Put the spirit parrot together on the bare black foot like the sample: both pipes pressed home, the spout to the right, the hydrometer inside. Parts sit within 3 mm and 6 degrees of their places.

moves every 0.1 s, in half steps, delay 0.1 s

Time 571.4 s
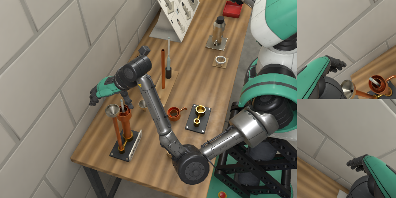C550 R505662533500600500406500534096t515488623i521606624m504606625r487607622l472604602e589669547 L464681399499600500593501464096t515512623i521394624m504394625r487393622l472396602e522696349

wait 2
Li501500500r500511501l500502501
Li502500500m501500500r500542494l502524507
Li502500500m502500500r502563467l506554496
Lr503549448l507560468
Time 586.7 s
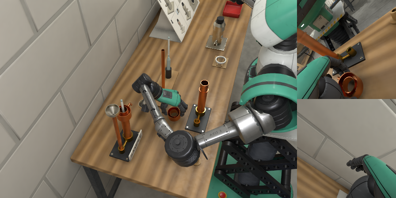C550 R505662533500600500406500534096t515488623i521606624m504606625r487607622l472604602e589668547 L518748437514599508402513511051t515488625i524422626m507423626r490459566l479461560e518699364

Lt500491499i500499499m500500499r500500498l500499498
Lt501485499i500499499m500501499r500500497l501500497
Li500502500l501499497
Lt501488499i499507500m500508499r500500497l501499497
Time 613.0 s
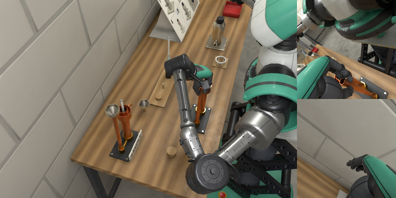C550 R505662533500600500406500534096t515488623i521606624m504606625r487607622l472604602e589668547 L541699424504600504422505437008t515465624i524443626m506441626r490457556l478458551e530677331

L500470500t500502500i500498500m500498500
L499460506t500503500i500498500m500498500
L494452519t500509500i500490499m500492499r500500503l500501503
L490452535t500503500i500497499m500498499r500501504l500502504e468482543
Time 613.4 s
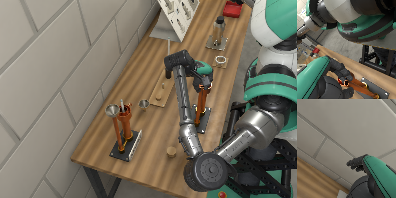C550 R505662533500600500406500534096t515488623i521606624m504606625r487607622l472604602e589669547 L540693424504600504422505437013t515467624i524440626m506439626r490457556l478458551e528676333

L481458558t500506500i500493500m500494500r500501503l500501502
L476470577t500510500i500491500m500491500r500502504l501502503
L468484596t500515500i500485500m500485500r500502504l501501503
L462492607t500517500i500484500m500484500l501501503
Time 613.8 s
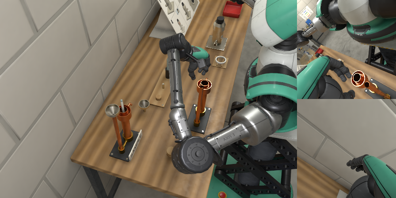C550 R505662533500600500406500535096t515488623i521606624m504606625r487607622l472604602e589668547 L537685435504600503422505437030t515476624i524430625m506430625r490459560l478460555e520673345

L461494611t500518500i500483500m500483500r500500502
L461494611502500500500t500518500i500483500m500483500r500500502l500500502e477482604
L463494611t500518500i500483500m500483500r500500502e485478601
L463494613t501514499m500485500r500500502
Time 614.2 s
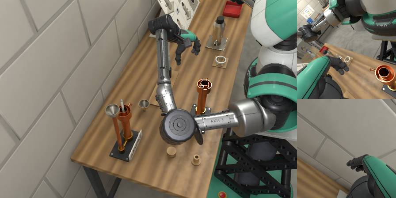C550 R505662533500600500406500535096t515488623i521606624m504606625r487607622l472604602e589668547 L529683457505600503422506437075t515498624i524408625m506408625r490460564l479461558e513670367

L463494615i500493499l501500501
L461496615
L462500605t500501500
L467504593
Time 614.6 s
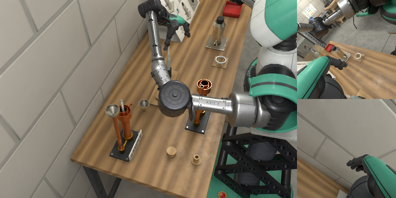C550 R505662533500600500406500534096t515488623i521606624m504606625r487607622l472604602e589669547 L521682480505600503422506437096t516512623i524396625m506394625r490460566l479461559e513666391

L474508573
L482512554
L488512530e513490527
L496510513502500500500e506498511
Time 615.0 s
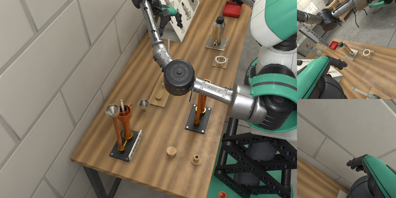C550 R505662533500600500406500534096t515488623i521606624m504606625r487607622l472604602e589669547 L515683496505600503422506437096t515512623i524396625m506394625r490460566l479461559e518664408

hold
L500502500
L500502500
hold
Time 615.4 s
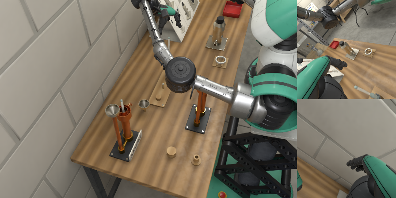C550 R505662533500600500406500534096t515488623i521606624m504606625r487607622l472604602e589668547 L515685497505600504422506437096t515512623i524396625m506394625r490460566l479461559e519663409

hold
hold
Li499498499m500501500
Li497498499m499517499
Li495498499m498544487
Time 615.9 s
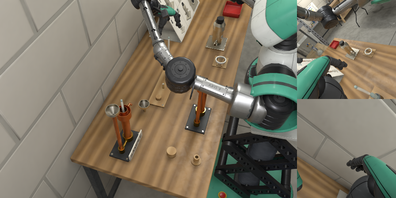C550 R505662533500600500406500534096t515488623i521606624m504606625r487607622l472604602e589668547 L515685497505600504422506437096t515513623i523396625m506395625r490460566l479461559e519664409

Li494498499m499556463
Li495498499m501538456
Lm501516470
hold
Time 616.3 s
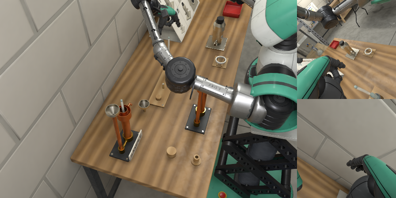C550 R505662533500600500406500534096t515488623i521606624m504606625r487607622l472604602e589668547 L515685497505600504422506437073t515512623i516395624m505454584r490460566l479461559e519664409

Lm501502493
hold
L500502500t500490501i499505501
L500506498t500484501i499511501m500500499
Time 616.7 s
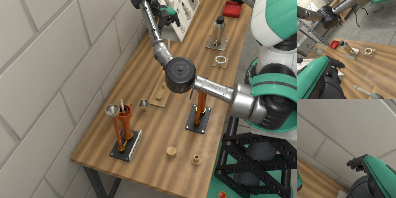C550 R505662533500600500406500534096t515488623i521606624m504606625r487607622l472604602e589668547 L515685497505600504422506437071t515512623i516395624m506457575r490460566l479461559e519664409

L502514498t500485501i500512501
L502524498t500488500i500512500
L500534498t500487500i500512500
L500540498t500486500i500512500
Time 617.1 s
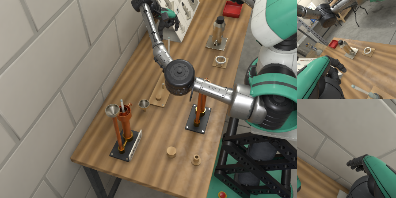C550 R505662533500600500406500534096t515488623i521606624m504606625r487607622l472604602e589668547 L515689497505600504422506438044t515493624i515411625m506457574r490460566l479461559e518665409

L500536498t500488500i500512500
L502524500t500491500i500512500
L502512500t500492500i500512500
L502502498t500492500i500512500
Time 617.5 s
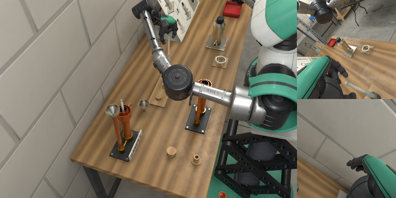C550 R505662533500600500406500534096t515488623i521606624m504606625r487607622l472604602e589668547 L515695497505600504422506437021t515478624i515427625m506457574r490460566l479461559e517670407

Lt500497500i500505500
Lt500496500i500505500
Lt499496500i500505500
L500500500t500495500i501506500
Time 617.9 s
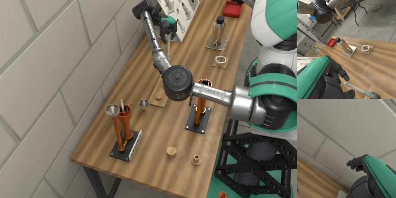C550 R505662533500600500406500534096t515488623i521606624m504606625r487607622l472604602e589668547 L515695497505600504422506437011t515472625i515436626m506457574r490460566l479461559e517670407

Lt500495500i501506500
Lt500495500i500506500
Lt500495500i500506500
Lt500495500i501506500
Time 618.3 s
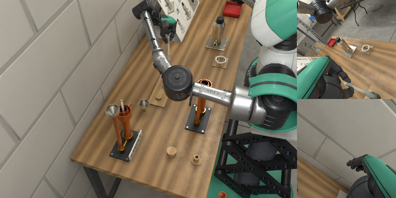C550 R505662533500600500406500534096t515488623i521606624m504606625r487607622l472604602e589668547 L515696497505600504422506437001t515466625i516444626m506457574r490460566l479461559e517670407

Li501503500
Lt500495498i501506498m500500499r500500499
Lt500492497i501509496m500500497r500500497l500500498
Lt501492497
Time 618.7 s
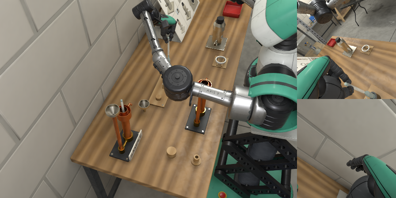C550 R505662533500600500406500534096t515488623i521606624m504606625r487607622l472604602e589668547 L515695497505600504422506437000t515464625i516446626m506457574r490460565l479461559e517670407

Lt501490497i501509497m500500497r500500497l501500497
L502498498t501492498i501508498m500500497r500500497
L502494498t501494499i501506499m500500497l500500498
L502486498m500500497r500499498l500499498e498486498
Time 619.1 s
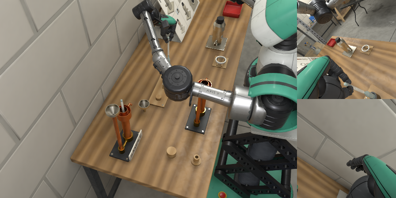C550 R505662533500600500406500534096t515488623i521606624m504606625r487607622l472604602e589668547 L515695497505600504422506437000t515464624i516446626m506457569r490460562l479461556e517670407

L502476500l500499499
L502464500r500499499
L502450502
L502444500
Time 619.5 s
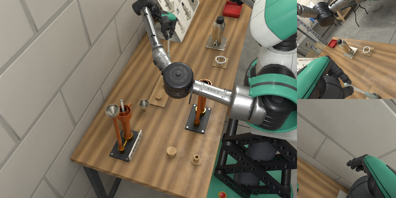C550 R505662533500600500406500534096t515488623i521606624m504606625r487607622l472604602e589669547 L515690497505600504422506437000t515464625i516447626m506457567r490459560l479460555e517667407

L502440498
L502442490
L502444480
L505452464
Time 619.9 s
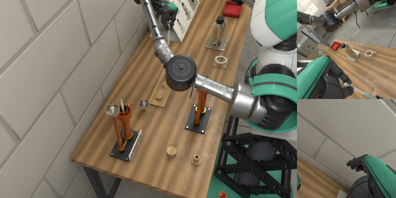C550 R505662533500600500406500534096t515488623i521606624m504606625r487607622l472604602e589669547 L516678496505600504422506437000t515464625i516447626m506457567r490459560l479460555e519661409

L511456451e486482455
L515454432
L518450416t502493498m500500501
L523448407
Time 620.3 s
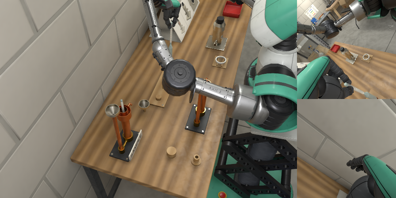C550 R505662533500600500406500534096t515488623i521606624m504606625r487607622l472604602e589669547 L518668485505600504422506437000t515464625i516447626m506457567r490459560l479460555e516658401

L530448406t502492498i501506498
L535446409i501507498m500499500e493490426
L543446410t502491497i501508497m500499499r500499499l500499499e499482429
L553444412i501509497m500499498
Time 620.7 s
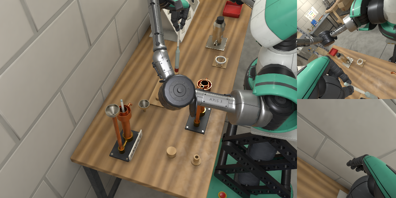C550 R505662533500600500406500534096t515488623i521606624m504606625r487607622l472604602e589669547 L524658466504600504422506437000t515464625i516446626m506456568r490459560l479460555e514657385

L560444416m500500498r499499498l500499498
L565450422m500500498
L566454431
L559466444
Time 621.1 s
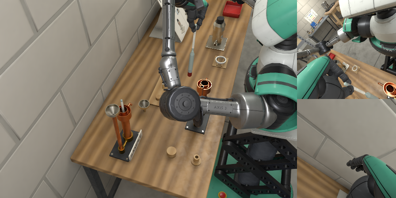C550 R505662533500600500406500535096t515488623i521606624m504606625r487607622l472604602e589668547 L537647449504600504422506437000t516463624i516446626m506456565r490458558l478459553e515654372

L549476454e508490467
L535488466
L523498476t500492498
L513504486t500495499i501506498m500500501l500500501
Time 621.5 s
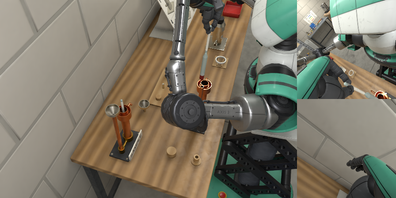C550 R505662533500600500406500534096t515488623i521606624m504606625r487607622l472604602e589668547 L546643441505600504422506437000t516463624i516446626m506456565r490458558l478459553e516652366

L507508493m500500502r500500501
L502506498t501494498r500500502l501501501
L500504500l501501501
L500502500
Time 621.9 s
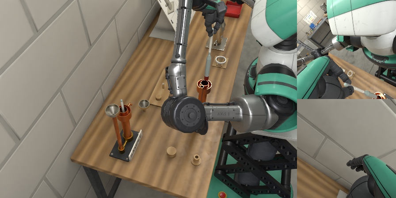C550 R505662533500600500406500534096t515488623i521606624m504606625r487607622l472604602e589668547 L547645439505600504422506437000t515464625i516446626m506456567r490458559l478459554e516653364

hold
hold
L500500500
L502502502m500501501l500500501
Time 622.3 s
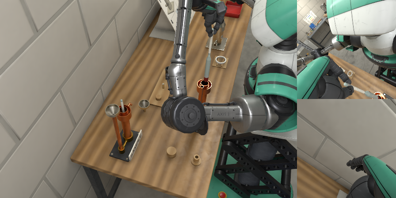C550 R505662533500600500406500534096t515488623i521606624m504606625r487607622l472604602e589668547 L547645439505600504422506437000t515464625i516446626m506456567r490458560l479460554e516653364

L504504503
L506506503
L506508503
L506512503
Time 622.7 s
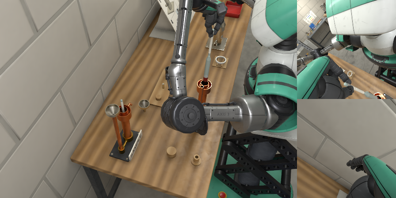C550 R505662533500600500406500534096t515488623i521606624m504606625r487607622l472604602e589668547 L548646440505600504422506437000t515464625i516446626m506457568r490458560l478460555e516653364

L506520503
L504526503
L502524500
L500516498
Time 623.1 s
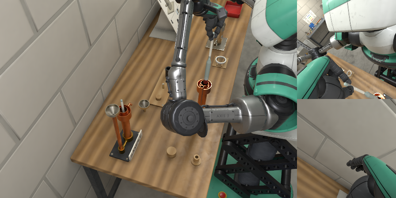C550 R505662533500600500406500534096t515488623i521606624m504606625r487607622l472604602e589668547 L549650441505600504422506437000t515464625i516446626m506457568r490458560l478460555e516656363

hold
L500502500
hold
hold
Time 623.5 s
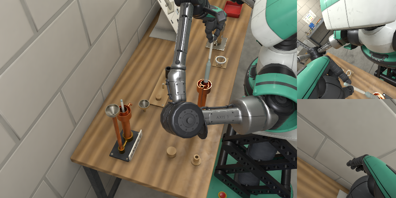C550 R505662533500600500406500534096t515488623i521606624m504606625r487607622l472604602e589668547 L548652440505600504422506437000t515464625i516446626m506457568r490458560l478460555e515657362

L500508498
L498522498e502506488
L496542499
L496560497
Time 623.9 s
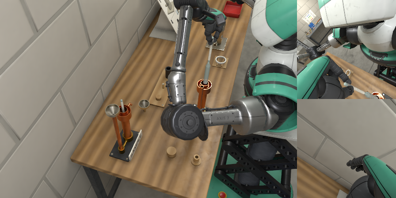C550 R505662533500600500406500534096t515488623i521606624m504606625r487607622l472604602e589668547 L548655440505600504422506437000t515464625i516446626m506457568r490458560l478460555e516658361

L494574497
L493580495
L491580494e508536465
L491578492
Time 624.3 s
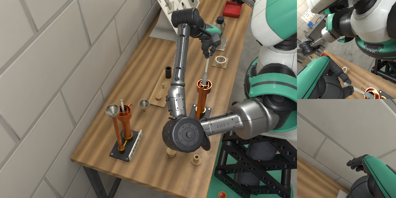C550 R505662533500600500406500534096t515488623i521606624m504606625r487607622l472604602e589668547 L547671440505600504422506437000t515464625i516446626m506457568r490458560l478460555e516666356

L491576492
L493574495
L496568497
L498558498
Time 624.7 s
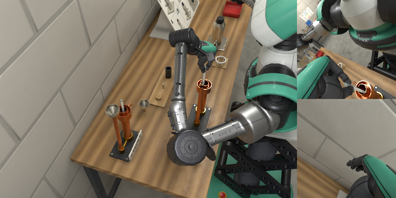C550 R505662533500600500406500534096t515488623i521606624m504606625r487607622l472604602e589668547 L545686438505600504422506437000t516464625i516446626m506457568r490458560l478460555e518673349

L500542498
L500526498
L502514500
L500506500
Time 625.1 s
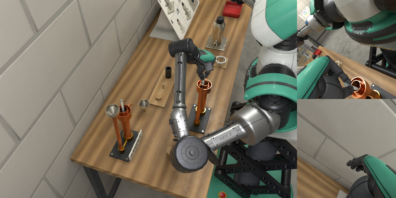C550 R505662533500600500406500534096t515488623i521606624m504606625r487607622l472604602e589668547 L545694438505600504422506437000t516464625i516446626m506457568r490458560l478460555e520678346

hold
hold
L503502494
L506502491
L508502489t501495499
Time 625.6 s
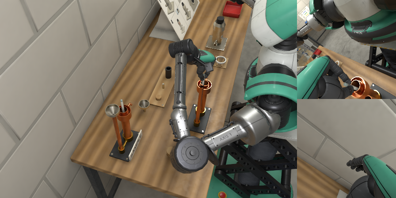C550 R505662533500600500406500534096t515488623i521606624m504606625r487607622l472604602e589668547 L545695438505600504422506437000t516464624i516446626m506457568r490458560l478460555e520678346

L506500491i501505498m500500501r500501501
L503500494t501496499i501505499
Lt500496499m500500502r500501502l501501501
L502500502i500504499
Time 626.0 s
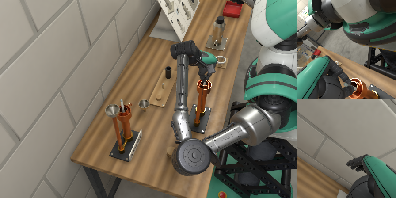C550 R505662533500600500406500534096t515488623i521606624m504606625r487607622l472604602e589668547 L546695436505600504422506437000t516464625i516446626m506457568r490459561l478460555e521678344

L503500507t500497499m500500502l501500501
L504500509r500500501l500500501e495494505
L504500511
L502500509t501496499
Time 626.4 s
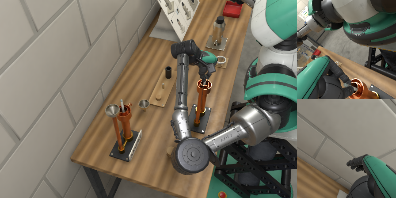C550 R505662533500600500406500534096t515488623i521606624m504606625r487607622l472604602e589668547 L547695437505600504422506438000t515465625i516447626m506457571r490459562l479460556e520677345

L501500506t500497499i500502499
L501502504t500499500i500501500
Lt500501500i500499500
Li500497501
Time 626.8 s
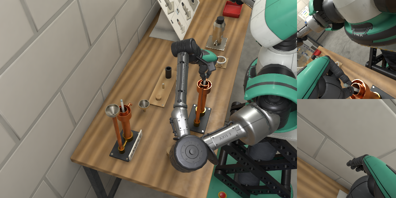C550 R505662533500600500406500534096t515488623i521606624m504606625r487607622l472604602e589669547 L547695439505600504422506437000t515466625i517448626m506457571r490459563l478461557e519677347

Lt500501500
Lt500502500i499495501
Lt500505500i499492500
Li498491499m500500502r500500502l500500501
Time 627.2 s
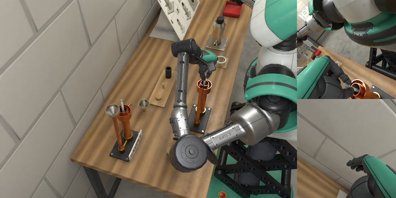C550 R505662533500600500406500534096t515488623i521606624m504606625r487607622l472604602e589669547 L547695439505600504422506437001t515468625i516446626m506457571r490459563l478461557e519677347

Lt500501500i499493499m500500503l500500502
Lt500498499r500500502
hold
Lr500500501l501500501
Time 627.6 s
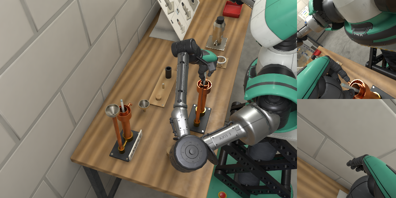C550 R505662533500600500406500534096t515488623i521606624m504606625r487607622l472604602e589669547 L547695439505600504422506437008t515470625i515438626m506457574r490459565l478461559e519677347

hold
hold
L498498502
L495498507
L492500511
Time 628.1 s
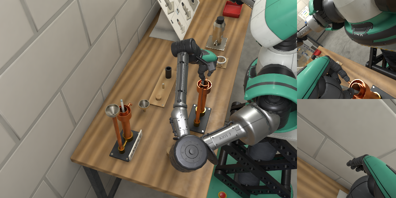C550 R505662533500600500406500534096t515488623i521606624m504606625r487607622l472604602e589669547 L547695439505600504422506437007t515469624i515437626m506456574r490459566l479461559e519677347

L492500511
L492500509
L492500509
hold
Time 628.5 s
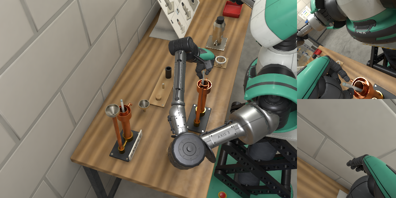C550 R505662533500600500406500534096t515488623i521606624m504606625r487607622l472604602e589669547 L545695441505600504422506437007t515469624i515437626m506456574r490459566l479461559e518677349

hold
hold
Lt500496501i500504500
hold
Lt500498500i500504499
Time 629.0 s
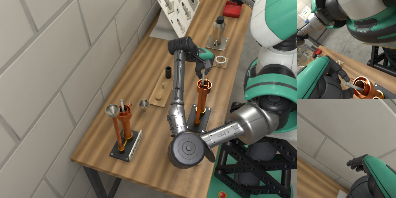C550 R505662533500600500406500534096t515488623i521606624m504606625r487607622l472604602e589669547 L545695442505600504422506437004t515467625i515439626m506457574r490459566l479461559e518677350

Lt500499500i500501500
Lt500494500i501505500
Lt500495500
Lt500494500i501506500
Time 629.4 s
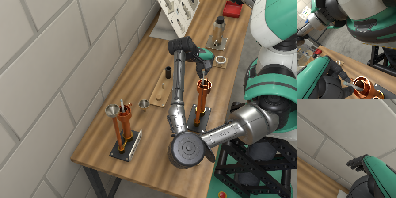C550 R505662533500600500406500534096t515488623i521606624m504606625r487607622l472604602e589669547 L545695442505600504422506437000t515463625i516443626m506457574r490459566l479461559e518677350

Lt500496498i500504498
Lm500500498r500500498l500500498
hold
Lt501496499m500500498r500500498l500500498
